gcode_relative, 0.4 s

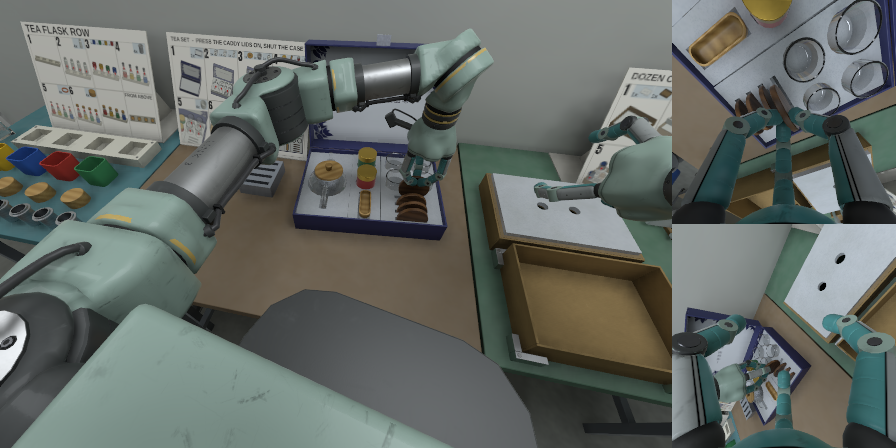R 514 -210 248, 77 13 -63, -62 -8 -78, 95, tips 0 -56 147, 49 28 147, -48 28 147. L 569 20 115, 6 1 -100, 96 26 7, 6, tips 0 14 147, 8 -5 146, -7 -5 145. Base. Head 22 52. Camera 95 26 522, 56 23 -79, 37 -93 0

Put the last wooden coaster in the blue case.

T1 G91 G1 X0.0 Y0.0 Z0.0 A0.0 B0.0 C0.0 S95.7
T2 G91 G1 X-0.1 Y2.0 Z-0.2 A0.0 B0.0 C0.0 S0.0
